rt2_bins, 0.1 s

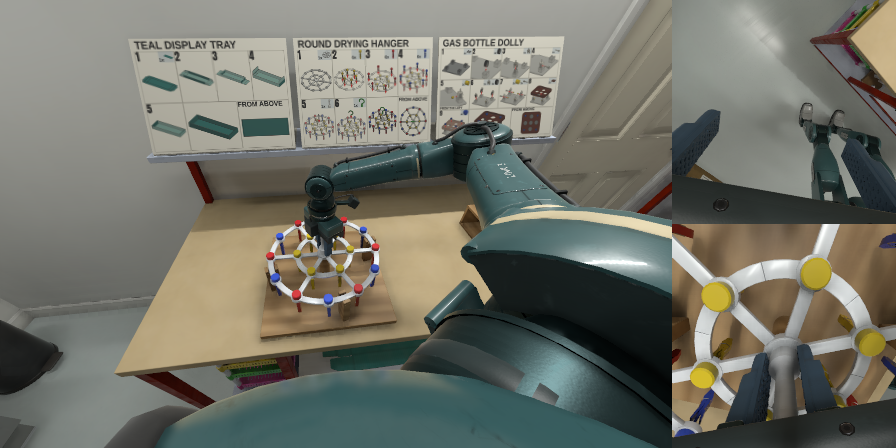R 451 -282 947, -1 0 -100, -100 1 1, 25. L 404 399 1162, 0 0 -100, 0 -100 0, 110. Base. Head -37 42. Camera 94 -50 1413, 59 -45 -66, -61 -79 0

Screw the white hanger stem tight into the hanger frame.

0 128 128 128 128 128 110 210 128 128 128 128 128 128 0 128 128 128 128 128
